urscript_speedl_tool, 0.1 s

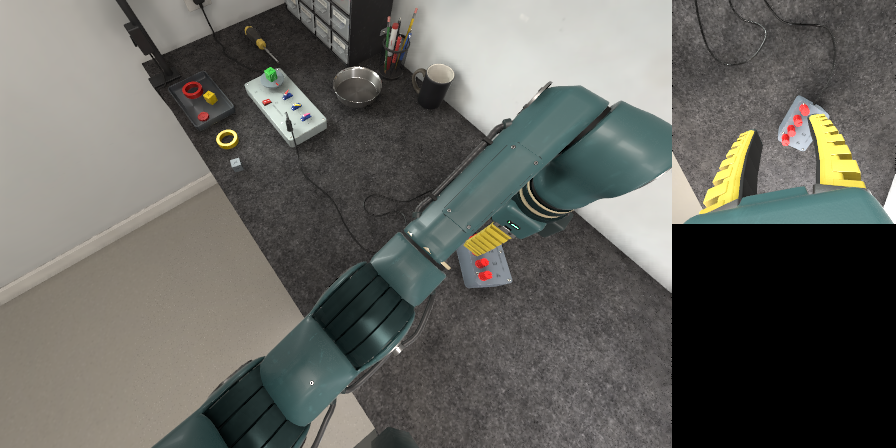R 275 438 155, -1 100 0, 69 1 73, 61. Base. Camera 602, 0 93 36, 100 0 0

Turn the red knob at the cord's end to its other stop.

halt
